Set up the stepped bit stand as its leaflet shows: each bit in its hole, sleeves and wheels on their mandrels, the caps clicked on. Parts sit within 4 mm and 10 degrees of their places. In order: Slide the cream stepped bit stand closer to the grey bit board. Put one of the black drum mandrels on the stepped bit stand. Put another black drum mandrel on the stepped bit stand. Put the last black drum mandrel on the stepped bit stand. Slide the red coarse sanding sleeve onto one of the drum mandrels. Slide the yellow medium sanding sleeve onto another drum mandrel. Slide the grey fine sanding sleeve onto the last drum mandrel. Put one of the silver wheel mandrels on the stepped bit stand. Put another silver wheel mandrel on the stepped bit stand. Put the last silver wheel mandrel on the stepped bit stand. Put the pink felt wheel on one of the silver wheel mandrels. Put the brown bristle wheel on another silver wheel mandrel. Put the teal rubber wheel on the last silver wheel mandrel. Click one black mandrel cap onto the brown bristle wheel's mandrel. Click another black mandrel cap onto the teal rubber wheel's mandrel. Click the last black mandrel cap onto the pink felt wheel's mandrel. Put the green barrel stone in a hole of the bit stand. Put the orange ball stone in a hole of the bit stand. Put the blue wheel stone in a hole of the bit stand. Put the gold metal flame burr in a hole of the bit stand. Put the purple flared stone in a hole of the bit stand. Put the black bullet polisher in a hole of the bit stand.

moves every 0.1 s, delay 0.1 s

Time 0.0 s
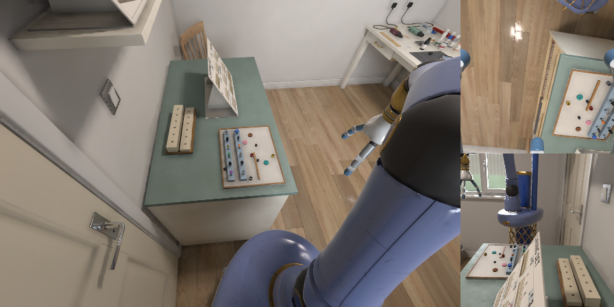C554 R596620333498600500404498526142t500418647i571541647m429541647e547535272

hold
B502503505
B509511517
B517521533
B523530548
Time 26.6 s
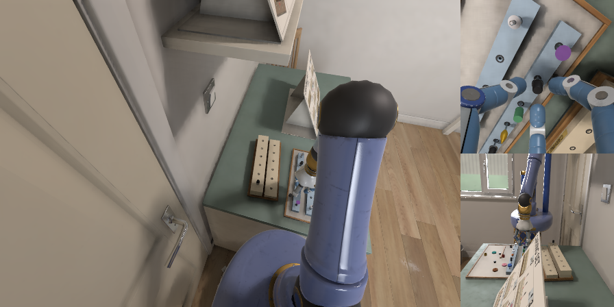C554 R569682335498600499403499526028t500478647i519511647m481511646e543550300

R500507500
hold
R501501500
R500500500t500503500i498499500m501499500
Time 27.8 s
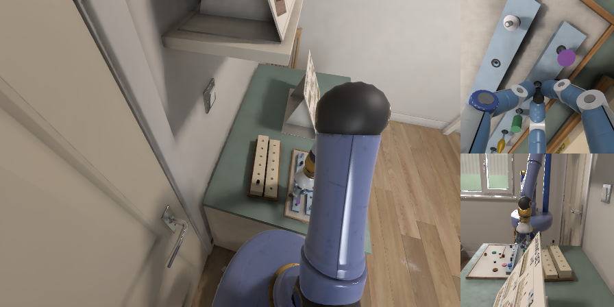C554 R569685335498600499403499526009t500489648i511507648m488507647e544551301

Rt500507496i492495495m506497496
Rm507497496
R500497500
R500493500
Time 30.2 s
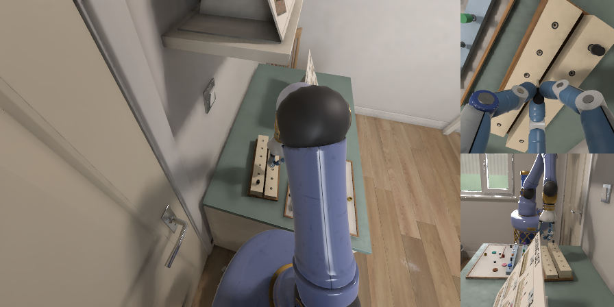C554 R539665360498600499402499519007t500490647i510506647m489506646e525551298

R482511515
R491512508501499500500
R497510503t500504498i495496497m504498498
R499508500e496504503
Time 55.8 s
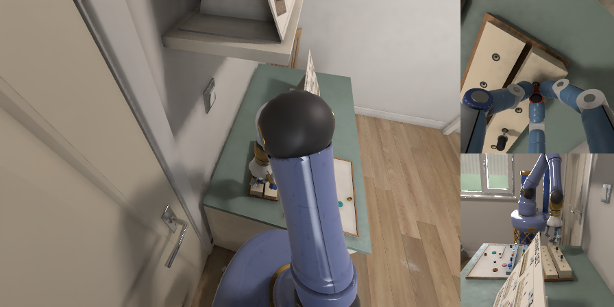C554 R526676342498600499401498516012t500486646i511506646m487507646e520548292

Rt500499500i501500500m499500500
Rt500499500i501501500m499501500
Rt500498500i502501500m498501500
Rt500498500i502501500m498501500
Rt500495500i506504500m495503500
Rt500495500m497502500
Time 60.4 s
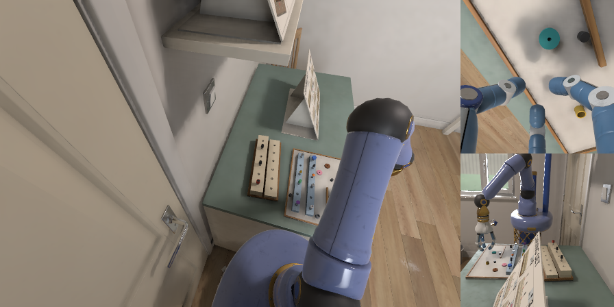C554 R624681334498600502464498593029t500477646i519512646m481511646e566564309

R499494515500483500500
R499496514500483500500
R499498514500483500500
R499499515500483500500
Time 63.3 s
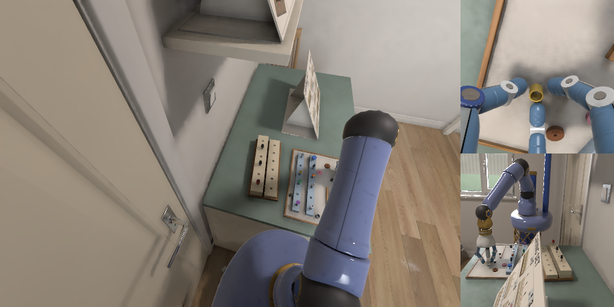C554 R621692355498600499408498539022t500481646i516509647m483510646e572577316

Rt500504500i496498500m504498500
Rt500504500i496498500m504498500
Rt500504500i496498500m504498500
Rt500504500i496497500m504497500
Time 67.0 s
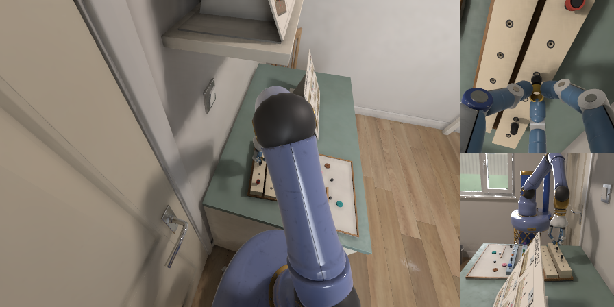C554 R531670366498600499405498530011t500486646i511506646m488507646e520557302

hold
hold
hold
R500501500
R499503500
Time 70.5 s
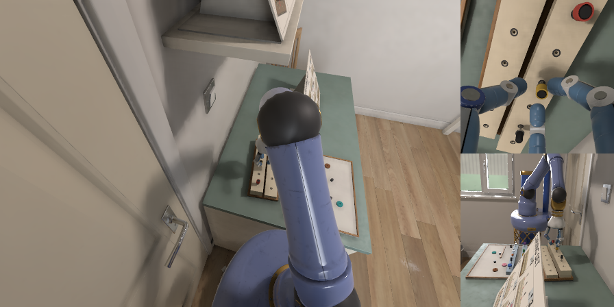C554 R536670361498600500405498532026t500479646i518510646m482511647e523552299

R534497465499504500500t500499500i501501500
R535500465499504499500
R536502465499504499500
R535503465499504500500
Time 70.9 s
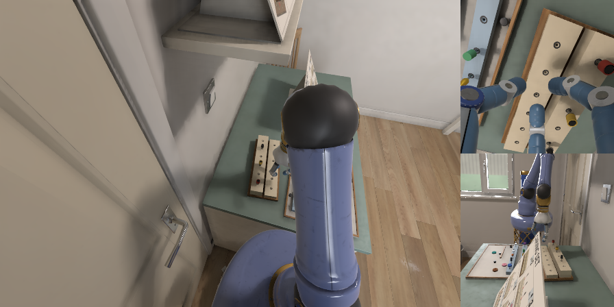C554 R551669346498600501407498537028t500478646i519511646m481511647e531545292

R536503465499505500500
R536504465499505500500e516494492
R535505465499504499500e516496494
R535507465500504499500e519496496
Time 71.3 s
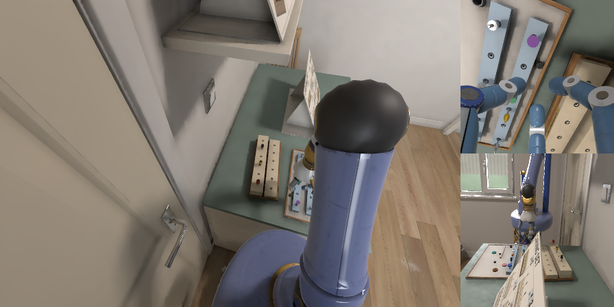C554 R567670330497600500410498544028t500478646i519511646m481511647e540542289

R534511466500504500500e522499500
R533517467499504500500
R526522473499503499500
R517525482500502499500
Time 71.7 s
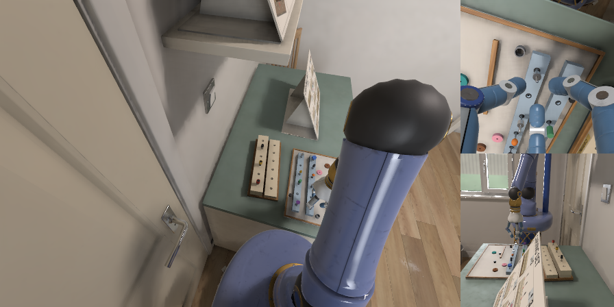C554 R582677316497600500413497549028t500478646i519511646m481511647e551543290

R509523490
R503517496
R500510499
hold
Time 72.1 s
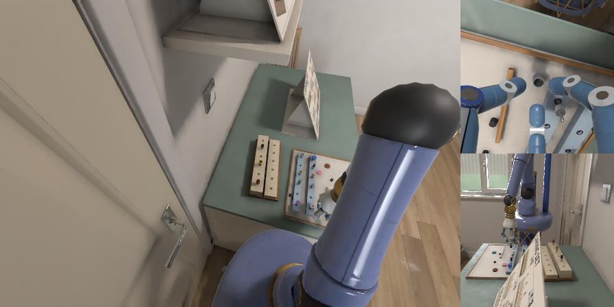C554 R585686312498600500414498550028t500478646i519511646m481511647e558547294

hold
hold
R500505500
R500511500
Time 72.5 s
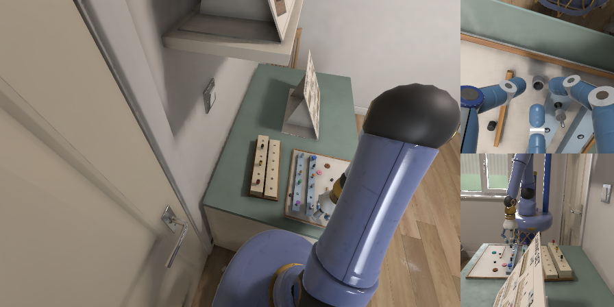C554 R585687312498600500414498550028t500478646i519511646m481511647e559548295

R500512500
R500508500
R500505499
R500504500
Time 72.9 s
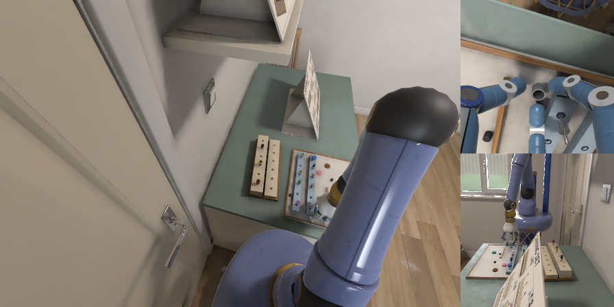C554 R585691312498600500414498550028t500478646i519511646m481511647e563550297

hold
R500500500
Rt500503500i498499500m503499500
Rt500505500i496498500m505497500
Ri496498500
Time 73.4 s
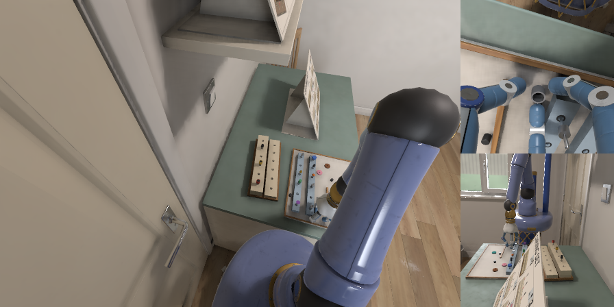C554 R585692312498600500414498550026t500479646i518511646m482510647e563551297

Rt500505500i496497500m505497500
Rt500505500i496497500m505497500
Rt500505500i496497500m505497500
Rt500505500i496498500m505497499
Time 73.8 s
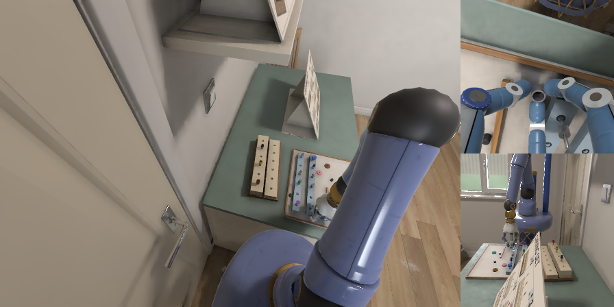C554 R585692312498600500414498550014t500486647i514508647m488507647e563551297

Rt500501499i498499499m503499498
Rt500504497i494497496m507496496
Ri493496496
Rt500503498i495497497m505497497
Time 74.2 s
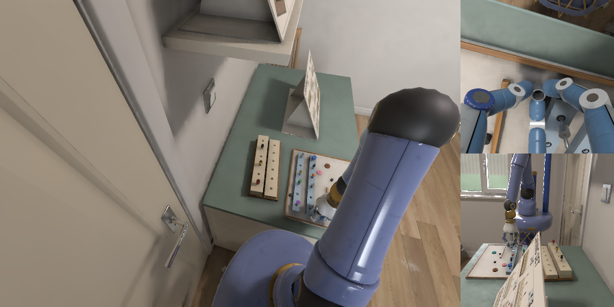C554 R585692312498600500414498550011t500487646i513507646m489506647e563551297

R500497500t500503499
R500494500
R500491500i495498498m504498498
R499488499
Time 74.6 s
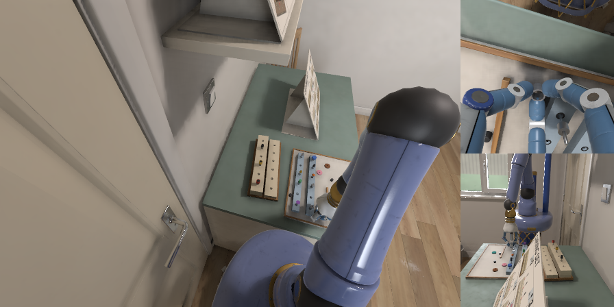C554 R585690312498600501414498550011t500487646i513507646m489506646e562549296

R499487499
R500487500
R500492500
R500497500
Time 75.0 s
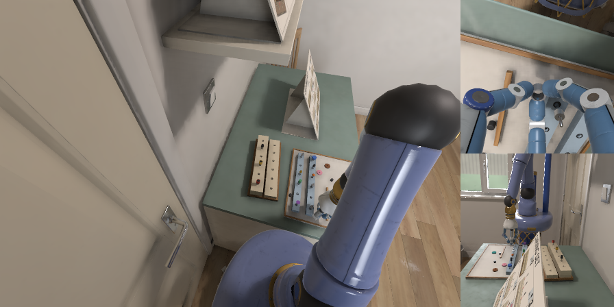C554 R585684312498600501414498550011t500487646i513507646m489506646e558546293

Re495502503
hold
hold
R499493501
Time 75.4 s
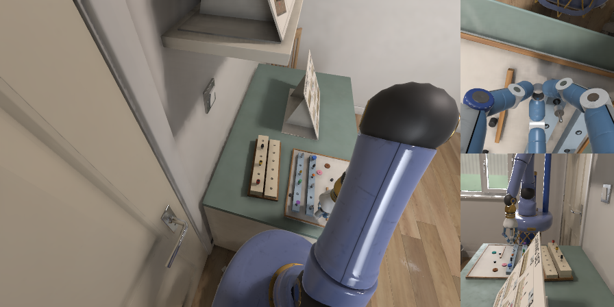C554 R585684312498600501414498550011t500487646i513507646m489506646e556546294

R497485505
R490479515499499500500
R484477525499498500500
R479479535500497500500t500504498i494496497m505498498
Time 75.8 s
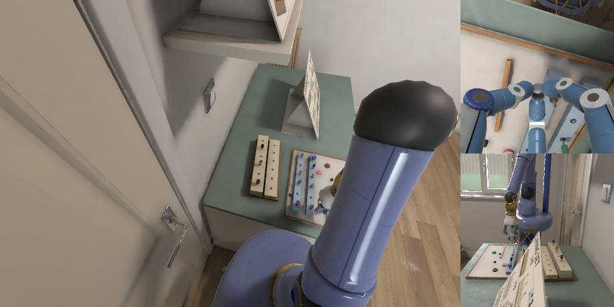C553 R582677316498600500413498549011t500487646i513507646m489506646e547543290

R476483540500497500500t500505498i493496497m506497498
R474488543500496500500i493496496m506497497
R473491544500496500500
R473492543500497501500
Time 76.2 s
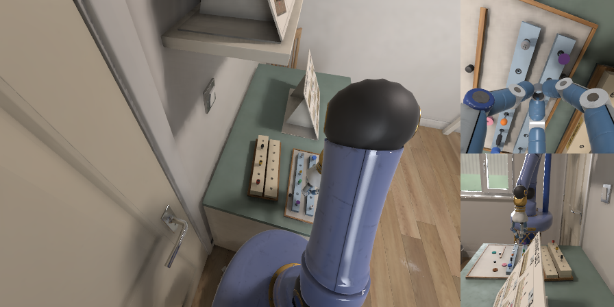C554 R572670334499600499410499545010t500487646i513507646m489506647e538545293

R473494543501497501500
R473495543501496500500e484513514
R473494543501496500500e483515515
R474494542501496501500e487515516
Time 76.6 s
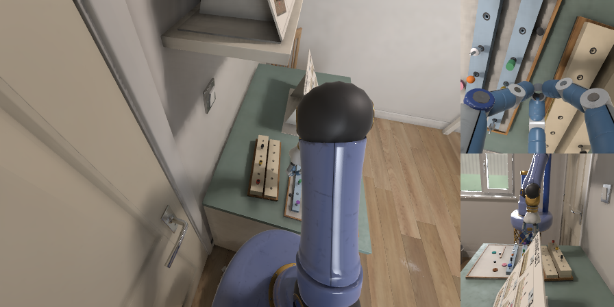C554 R559667353499600499408499540010t500487646i513507646m489506646e531551299

R474494543501496501500
R473495544501496500500
R473496543501497500500
R474499542501497501500
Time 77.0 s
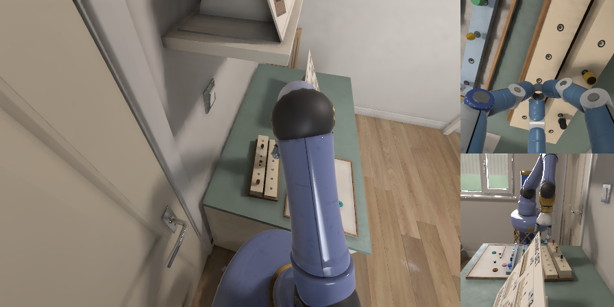C554 R547665372498600499406499534010t500487646i513507646m489506646e526560307

R476503540501497501500
R481508532501497500500
R486511523
R493511512501499501500
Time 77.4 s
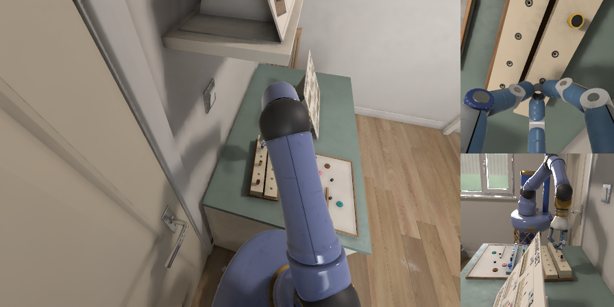C554 R537667388499600499405499530010t500487646i513507646m489506646e525571315

R498510504
R500507501
R501505500501500500500
hold
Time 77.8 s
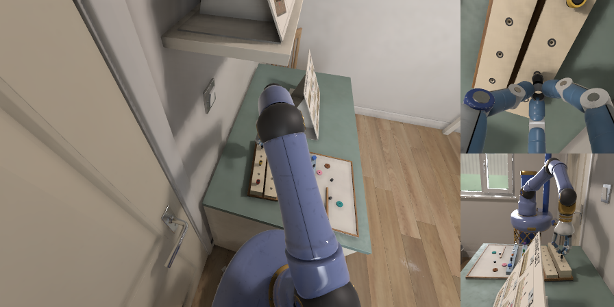C554 R536671390498600499405498530010t500487646i513507646m489506646e525573317

hold
hold
R500501499
R500502499
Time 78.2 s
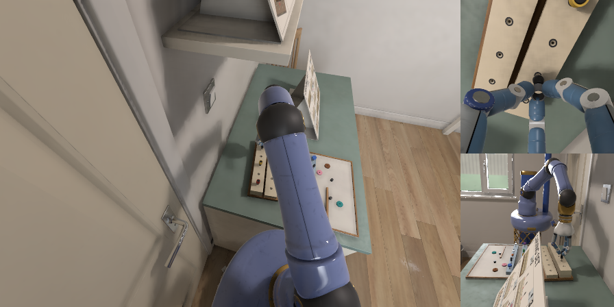C554 R536672390498600500405498530010t500487646i513507646m489506646e525573317

R499502499i493496497m506498498
R500502500
R500503500
R500503500
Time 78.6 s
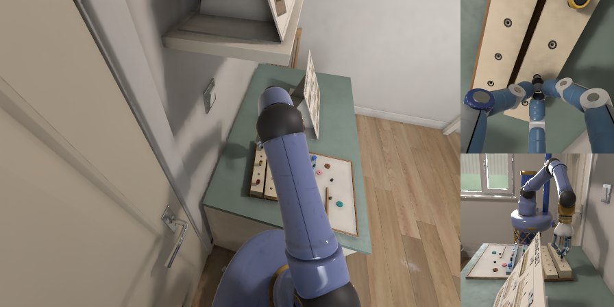C554 R536673390498600500405498530010t500487646i513507646m489506647e525573317

R500503500e496503500
R500503500
R500503500
R500504500
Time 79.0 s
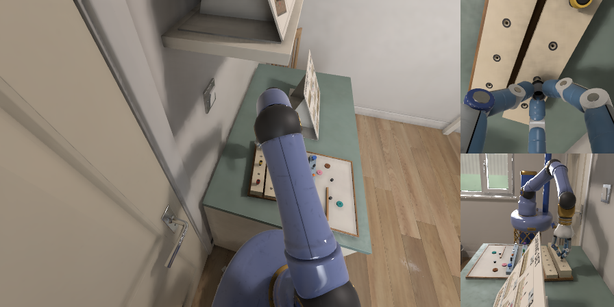C554 R536674390498600500405498530010t500487646i513507646m489506647e524574317

R500504500
R500504500
R500503500
hold
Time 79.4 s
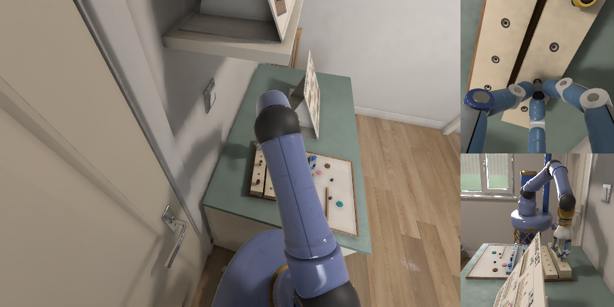C554 R536676390498600500405498530010t500487646i513507646m489506647e524575318

hold
Rt500502499i496498498m503499498
Rt500499500i499500500m501500500
Ri501500500m499501500
Rt500498500i501501500m498501500
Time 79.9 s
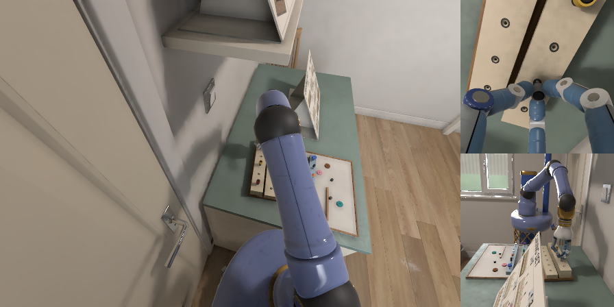C554 R536676390498600500405498530012t500486646i514508647m489506647e524575318

Rt500498500i502501500m498501500
Rt500497500i503502500m497501500
Rt500494500i505503500m493504500
Ri503502500
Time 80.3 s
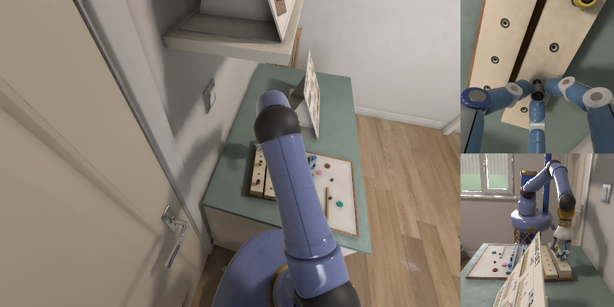C554 R536676390498600500405498530020t500482646i517509647m485508647e524575318

Rm496503500
hold
R501495499t500499500
R501488498
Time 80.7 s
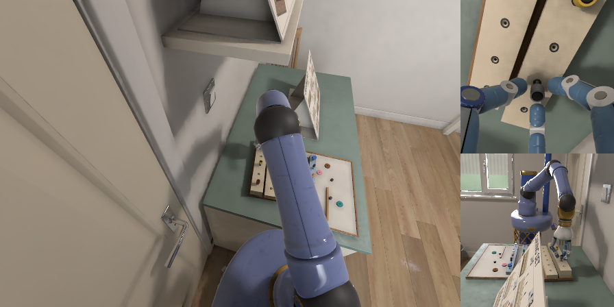C554 R536675390498600500405498530027t500479646i519510647m481511647e524575318

R505484490
R513484479
R519487468t500501500i497499499m503498499
R523492461t500505498i493496497m508495497
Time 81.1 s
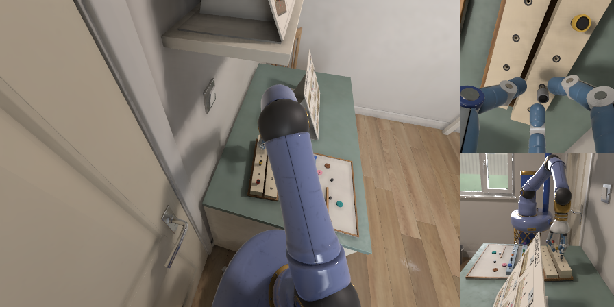C554 R541669381498600500405498530026t500479646i518510646m482511647e525565311

R525496458499499500500t500501500i498499499m503498499
R527499457i502501501m498501501e508477480
R527501456499499499500
R526502456
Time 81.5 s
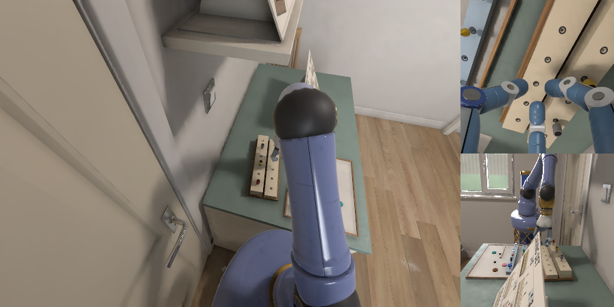C554 R552668362498600500404498528023t500480646i517510646m483510647e530554302

R527503457
R527503457
R526503457499499500500
R526504457
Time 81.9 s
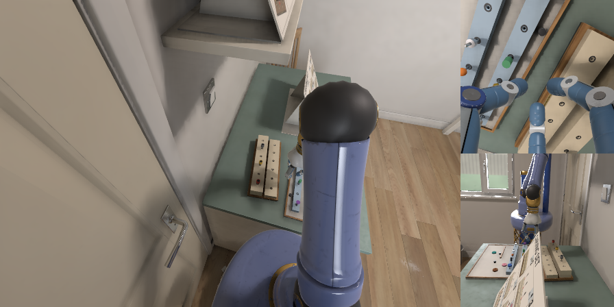C554 R564670343498600500404498528024t500480646i518510646m482510647e537546294

R526507458
R526509458e515493491
R522510462
R518513469499499500500
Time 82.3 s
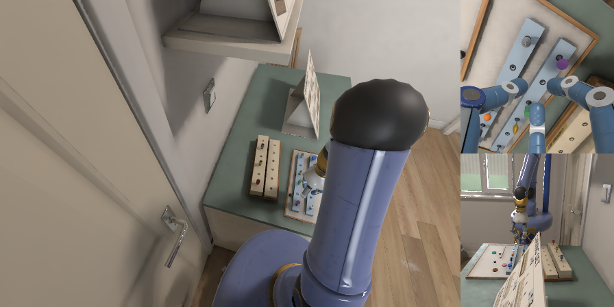C554 R575674325498600500404498527024t500480646i518510646m482510647e545543290

R513514479
R507512489
R502508496
R501503499
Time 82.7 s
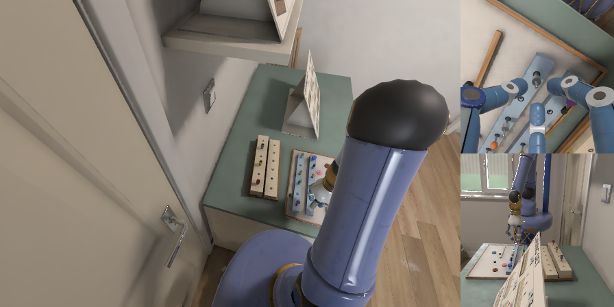C554 R578679319497600499404498526024t500480646i518510646m482510647e550544292

hold
R500500500
hold
R500503501
R500508501
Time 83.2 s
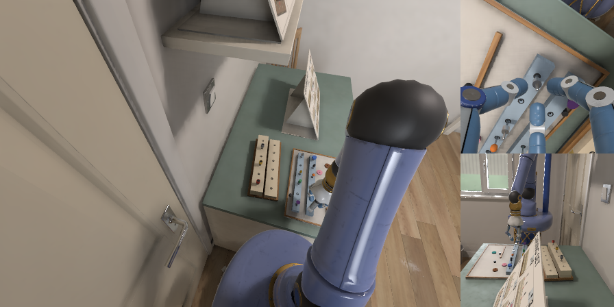C554 R579680319498600499404498526024t500480646i518510646m482510647e550545292

R500512500
R500513500
R500511500
R500507500
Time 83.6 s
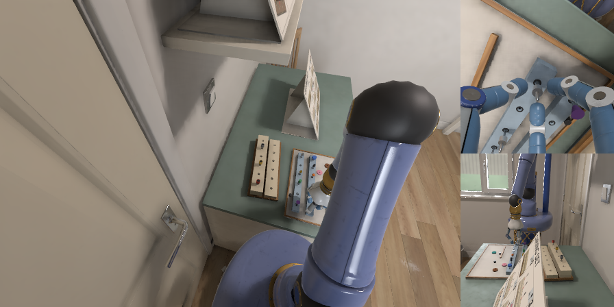C554 R578685319498600499404498526024t500480646i518510646m482510647e553548296

R500504499
hold
R500500500
hold
Rt500504500i496498500m505497500
hold
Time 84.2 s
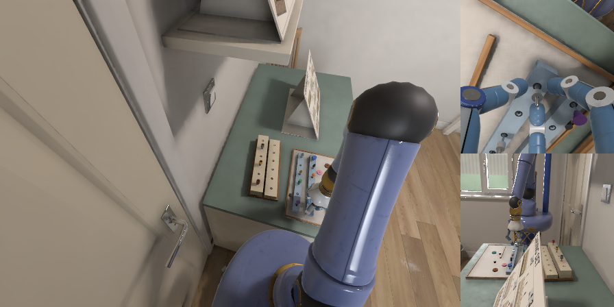C554 R579686319498600499404498526024t500480646i518510647m483510647e554548297

Rt500504500i496498500m505497499
Rt500504500i496497500m505497499
Rt500504500i496497500m505497500
Rt500504500i495497500
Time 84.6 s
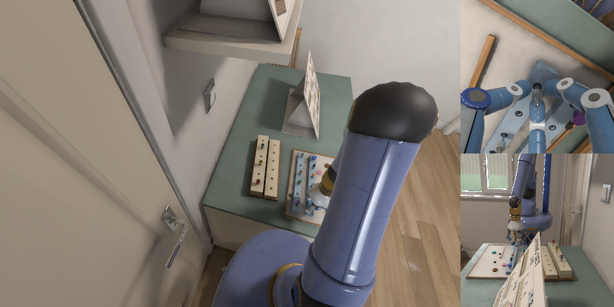C554 R579686319498600499404498526012t500486646i513507647m489506646e554548297

Rt500502500i497499500m502499500
Rt500502498i495498497m504498497
Rt500505497i493496495m507496495
hold
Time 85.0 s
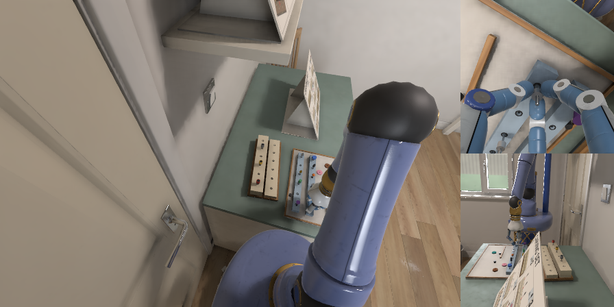C554 R579686319498600499404498526009t500487646i511506647m490506647e554548297

R500498500
R500495500m506497497
R500490500i494496497
R500484500
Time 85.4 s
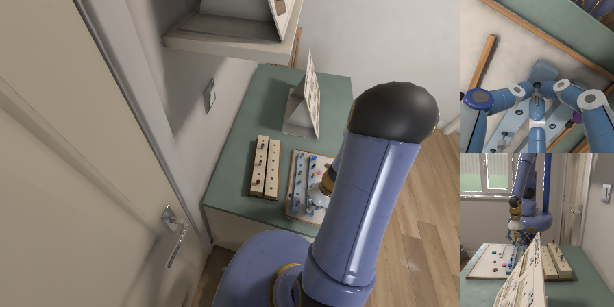C554 R578685319498600499404498527008t500487646i511506646m491505646e553547295

R501481500
R501480499
R500485500e490493490
R500493500
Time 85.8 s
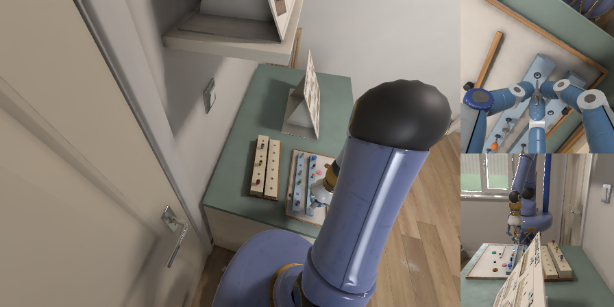C554 R579676319498600500404498526008t500487646i511506646m491505646e549543289

hold
hold
hold
R496494503
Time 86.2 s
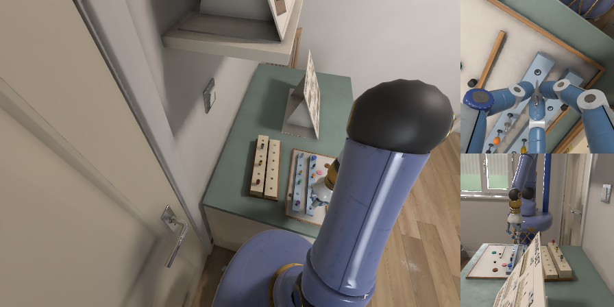C554 R579675319498600499404498526008t500487646i511506646m491505646e548543289

R490489507
R480487514500499499500
R471488521499498499500
R463489526499497500500
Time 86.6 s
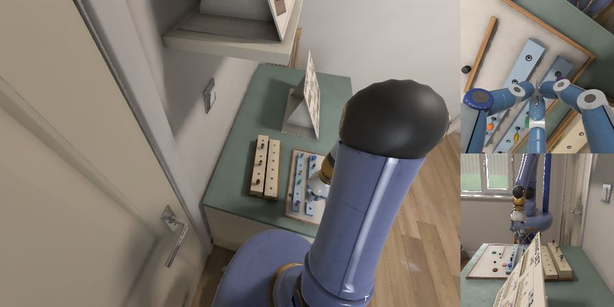C554 R570670325499600499403499525008t500487646i511506646m491505646e541541286

R460490529
R459492530500498500500e476504504
R458493530499497500500e475506506
R459495529499497500500e478508507
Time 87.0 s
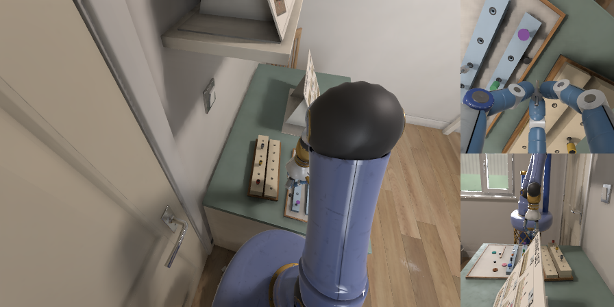C554 R552667338499600497402500522008t500487646i511506646m491505646e531543288

R460497529500498500500e480509509
R460499529500498500500e480511511
R461502527500498500500e481513512
R469507522500498501500e485514512
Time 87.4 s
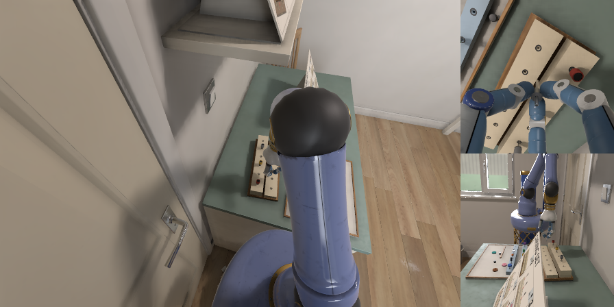C554 R535666350500600496402501518008t500487646i511506646m491505646e522548292

R479511515e490513512
R490512508
R497510503
R500507500
